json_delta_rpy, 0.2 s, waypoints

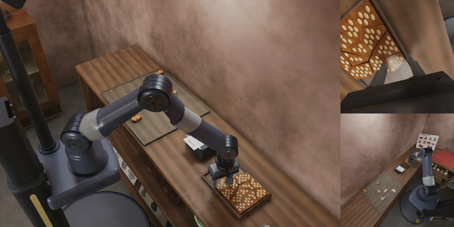R 498 -323 42, 0 0 -100, -99 16 0, 57. Base. Camera -34 -854 1130, 35 63 -69, 87 -49 0

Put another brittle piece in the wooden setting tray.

{"arm": {"position": {"x": 1.2, "y": 4.3, "z": 31.4}, "rotation": {"roll": -0.1, "pitch": -0.1, "yaw": 0.6}}, "base": {"forward": 0.0, "left": 0.1, "turn_left": 0.0}}
